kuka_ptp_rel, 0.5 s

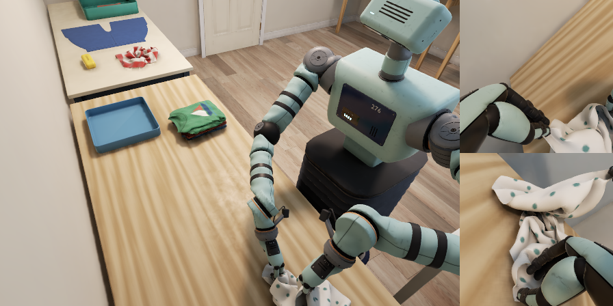R joints 64 4 -53 56 78 -60 -7, 510 145 14, 1 4 -100, 28 96 4, 20, tips 13 21 104, 18 53 106, 4 55 105. L joints 67 73 -60 112 83 -84 88, 521 263 167, -9 -1 -100, -99 -8 9, 0, tips 14 -35 105, 19 -44 106, 4 -36 103. Torso joints 254. Base. Camera 826 392 851, -39 -61 -69, -85 53 1

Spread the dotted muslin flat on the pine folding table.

R: PTP_REL {A1 -0.02, A2 0.03, A3 -0.01, A4 0.09, A5 -0.03, A6 -0.02, A7 0.06}
R: GRIP(4.4)
R: SET_thumb({thumb_x -0.2, thumb_y 6.4, thumb_z 0.2})
R: SET_index({index_x 0.1, index_y -7.4, index_z -0.1})
R: SET_middle({middle_x 0.0, middle_y -6.0, middle_z 0.1})
L: PTP_REL {A1 0.00, A2 0.03, A3 0.00, A4 0.05, A5 0.00, A6 -0.02, A7 0.04}
L: GRIP(0.4)
